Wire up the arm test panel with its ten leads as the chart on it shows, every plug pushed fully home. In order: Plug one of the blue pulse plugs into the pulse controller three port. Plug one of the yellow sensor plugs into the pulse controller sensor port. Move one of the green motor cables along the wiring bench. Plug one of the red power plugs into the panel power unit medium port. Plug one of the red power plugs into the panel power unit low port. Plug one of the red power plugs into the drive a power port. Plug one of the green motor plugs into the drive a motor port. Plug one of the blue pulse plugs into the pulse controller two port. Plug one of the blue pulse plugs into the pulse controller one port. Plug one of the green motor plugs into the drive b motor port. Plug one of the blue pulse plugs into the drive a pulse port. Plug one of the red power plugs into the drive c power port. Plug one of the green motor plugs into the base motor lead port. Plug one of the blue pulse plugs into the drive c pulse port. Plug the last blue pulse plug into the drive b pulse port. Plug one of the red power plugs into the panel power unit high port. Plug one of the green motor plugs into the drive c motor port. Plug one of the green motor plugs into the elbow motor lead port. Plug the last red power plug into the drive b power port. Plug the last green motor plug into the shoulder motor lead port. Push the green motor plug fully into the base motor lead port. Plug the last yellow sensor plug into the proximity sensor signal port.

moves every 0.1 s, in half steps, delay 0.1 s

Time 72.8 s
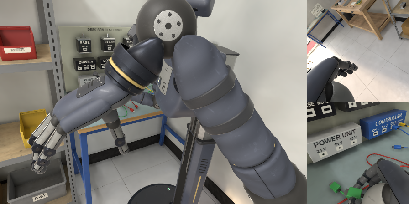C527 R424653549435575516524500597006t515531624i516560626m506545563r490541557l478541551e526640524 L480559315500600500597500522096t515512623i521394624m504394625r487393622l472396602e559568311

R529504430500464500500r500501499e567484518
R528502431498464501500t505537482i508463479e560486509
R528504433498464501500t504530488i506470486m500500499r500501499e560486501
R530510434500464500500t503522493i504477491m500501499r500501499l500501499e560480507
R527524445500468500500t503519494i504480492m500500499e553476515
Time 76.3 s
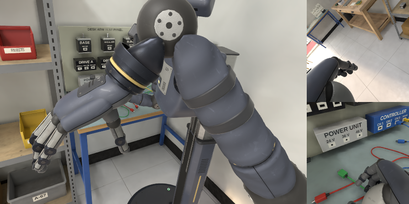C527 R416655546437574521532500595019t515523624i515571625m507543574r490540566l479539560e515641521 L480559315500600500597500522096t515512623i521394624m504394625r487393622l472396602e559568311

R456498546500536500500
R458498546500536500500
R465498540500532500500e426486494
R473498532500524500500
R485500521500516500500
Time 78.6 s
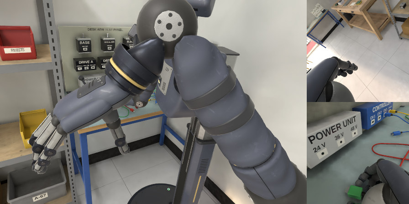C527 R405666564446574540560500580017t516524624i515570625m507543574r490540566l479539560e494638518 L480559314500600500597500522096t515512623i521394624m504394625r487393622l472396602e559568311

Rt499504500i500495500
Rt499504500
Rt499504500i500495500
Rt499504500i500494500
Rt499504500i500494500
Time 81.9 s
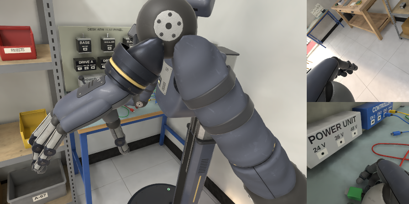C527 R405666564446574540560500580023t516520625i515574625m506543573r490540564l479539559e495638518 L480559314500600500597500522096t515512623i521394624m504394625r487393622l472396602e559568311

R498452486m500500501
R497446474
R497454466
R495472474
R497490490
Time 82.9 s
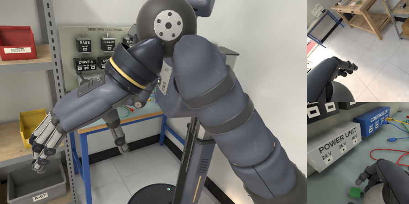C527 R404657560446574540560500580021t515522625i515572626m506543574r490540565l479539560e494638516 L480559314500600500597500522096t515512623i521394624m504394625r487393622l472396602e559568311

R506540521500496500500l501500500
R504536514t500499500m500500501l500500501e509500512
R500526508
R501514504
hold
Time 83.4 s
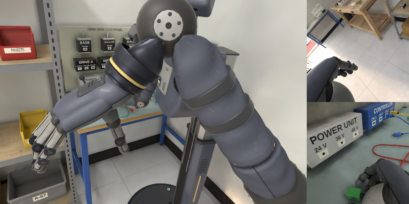C527 R405666564445574539558500581019t515523624i515571626m506543575r490540566l479539560e496638519 L480559315500600500597500522096t515512623i521394624m504394625r487393622l472396602e559568311

hold
hold
hold
Rt499504500i499495499
Ri499494499
Rt500505500i500494500
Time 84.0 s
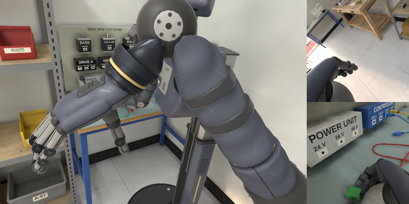C527 R405666564445574539558500582015t516525624i515568625m506543575r490540565l479539560e496638518 L480559314500600500597500522096t515512623i521394624m504394625r487393622l472396602e559568311

Rt499504500i500496500
Rt499504500i500496500
Rt499504500i500495500
Rt499504500i500495500
Rt499500500i500499500
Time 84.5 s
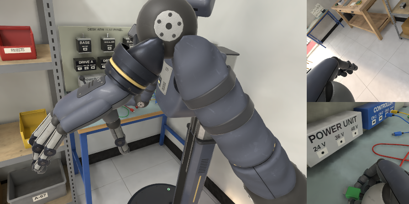C527 R405666564445574539558500582009t516529625i515563626m506543574r490540565l479539560e496638518 L480559314500600500597500522096t515512623i521394624m504394625r487393622l472396602e559568311

Rt501515495i503485494m500500498r500501499l500500498
Rt503530488i506471487m500500497r500500497
Rt505540480i508463479m500500497l501500497
Rt503533485i506470485m500500497r500500497l501501497
Rt502525490i504477490m500500497r500500497
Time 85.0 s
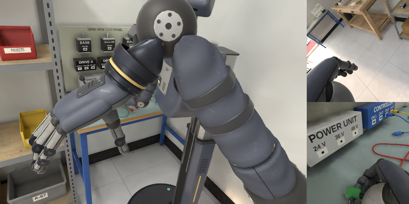C527 R405666564445574539558500582006t516531624i516561625m506544571r491540563l479539557e496638518 L480559314500600500597500522096t515512623i521394624m504394625r487393622l472396602e559568311

Rt501517494i503483494m500500497l501500498
Rm500500497r500500497l500500498
Rt502521493i497479492m500500497l500500498
Rt502519494i501480493m500500497r499501497l500500498
Rm500500497l500501498
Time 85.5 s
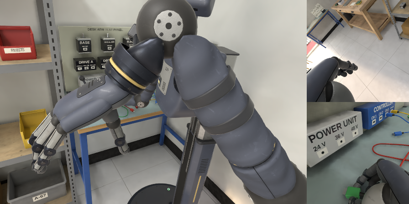C527 R405666564445574539558500581006t515531624i518561626m506544566r491540559l479540554e496638518 L480559314500600500597500522096t515512623i521394624m504394625r487393622l472396602e559568311

Rm500500497l500501498
R499488498500498500500r500501499
R502466491500494500500
R506446474500488500500m500501499r500501499l500501499
R506436453500480500500
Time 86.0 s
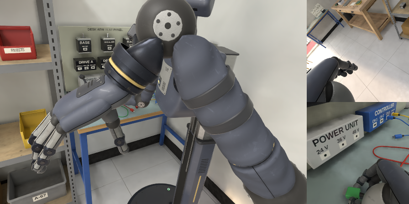C527 R406660561444574536554500584006t515531624i516561626m506544563r490541557l478541552e498639519 L480559315500600500597500522096t515512623i521394624m504394625r487393622l472396602e559568311

R506448434500472500500t502522493i503479492r500501499e530508503
R509476423502466499500t502526490i503475489r500502499e540508502
R509498417500464500500t503529488i504471486e547508498
R508506413500462500500t505533486i503468483e547508496
R510508413500462500500t507528489i500471486e545506499
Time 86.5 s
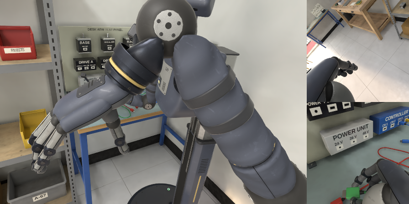C527 R408653540436575518526500597005t511532624i518561626m506545563r490543556l478542551e509641518 L480559315500600500597500522096t515512623i521394624m504394625r487393622l472396602e559568311

R511508415500462500500t508521493i502478491m500501499l500500499e544504501
R512522427500466500500t507519494i502482493e541500506
R513546447500474500500e541500508
R508558469498482501500e533498508
R505552488498490501500l501500501e520498507
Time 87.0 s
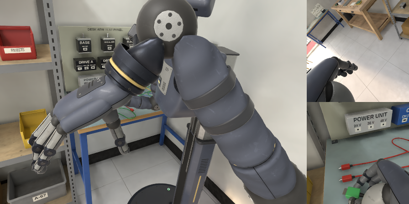C527 R411662522433575500499500600007t516531624i515561625m506546562r490544555l478542550e519641519 L480559314500600500597500522096t515512623i521394624m504394625r487393622l472396602e559568311

R502534499t502520493
hold
hold
Rt502524491i504477491m500499501
Rt502528489i505473488
Rt501514496i503486496
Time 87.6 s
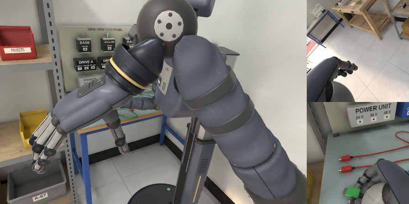C527 R411666522433574498497500600007t516531624i515561625m507545562r490544556l478542551e521641520 L480559314500600500597500522096t515512623i521394624m504394625r487393622l472396602e559568311

Rt500499500i500501500m500501499
Rt500498500i499502500m500501499
Rt500497500i499502500
Rt500497500i499503500
Rt499493500i499509500m500499503r500499502l500499501
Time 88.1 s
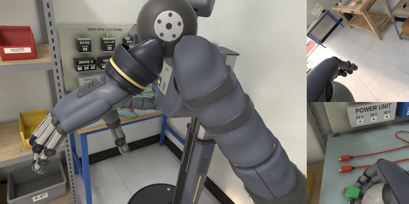C527 R411666522433574498497500600011t516528624i516563626m507546562r490544556l478542551e521641520 L480559314500600500597500522096t515512623i521394624m504394625r487393622l472396602e559568311

Rt499492500i499510500r500496504l501497503
Ri499510500m500498507r500498504l500499504
Rt498495500i499508500m500500506r500499507l500499503
Rm500500506r500500505l500501504
Rm500500506r500499504l501499504
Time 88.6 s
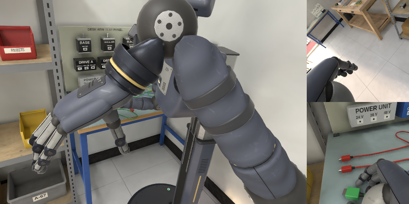C527 R411666521433574498497500600022t516521624i515572625m507544569r490541562l478540555e521641520 L480559314500600500597500522096t515512623i521394624m504394625r487393622l472396602e559568311

Rt499504500i500498500r500499503l501499504
R499488502500498500500t500514498i501487498m500500501r499500500l500499501
R497460505t501525494i503476494m500500497r500500497l500500498
R489442520500490500500t503529490i504472490r500500497l501500497
R480444536500476500500t499490502i499509502m500500502r500500502l500500502
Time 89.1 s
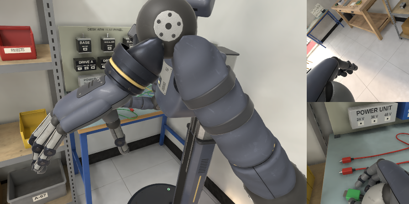C527 R410661522433574497496500600000t516538621i517556622m507544572r490540563l479539557e520641522 L480559315500600500597500522096t515512623i521394624m504394625r487393622l472396602e559568311

R476464552500466500500m500500502r500500502l500500502e500470589
R474486558500460500500r500500502l500500502
R474500560500460500500m499500501r500500501l500500501
R476502560500462500500
R477500554500468500500
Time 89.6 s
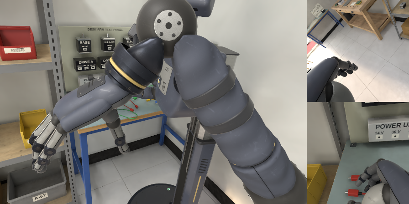C527 R404655536438575476464500593018t515523624i515570625m506544574r490540566l479539559e521630546 L480559315500600500597500522096t515512623i521394624m504394625r487393622l472396602e559568311

R480498542500474500500
R487500528500482500500e496462549
R495500514
R501500504
hold
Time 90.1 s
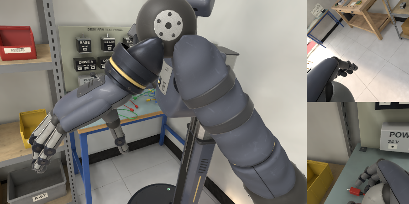C527 R400655543443575466448500586019t515523624i515570625m506544574r490540566l478539560e520623556 L480559315500600500597500522096t515512623i521394624m504394625r487393622l472396602e559568311

hold
R487516507500504500500t500504500i500498500
R472534513500506500500t501515497i501487497m500500498r500501498l501500498
R471544514500506500500t500505499i500497499m501500500r500501500l501500500
R478546512500506500500t502515496i502487497m500500498r500500498l500500499
